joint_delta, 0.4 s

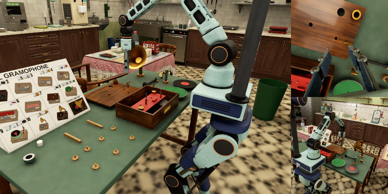R joints 5 37 3 86 -2 57 -33, 585 -29 171, 0 0 -100, 52 -85 0, 50. Torso joints 354. Base. Camera -126 935 530, 46 -78 -42, -85 -52 3

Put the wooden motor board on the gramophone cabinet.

R504553499429499517494498 B500500500
